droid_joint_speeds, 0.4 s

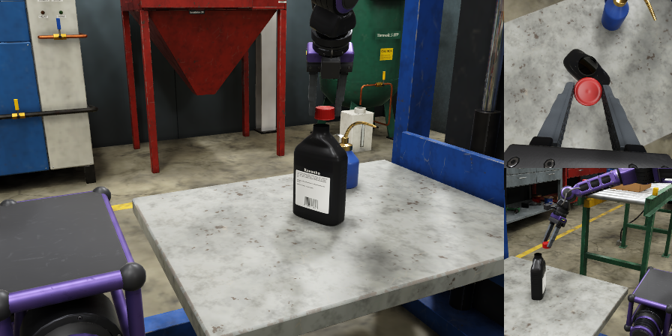R joints 22 92 63 51 127 -48 -47, 726 106 254, 21 40 -89, 88 -47 0, 38. Torso joints 59. Camera 223 -686 432, 38 87 -31, 92 -40 -1

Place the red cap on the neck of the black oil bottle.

[0.10, 0.13, 0.16, 0.05, 0.06, 0.17, -0.18, 0.99, 0.000]
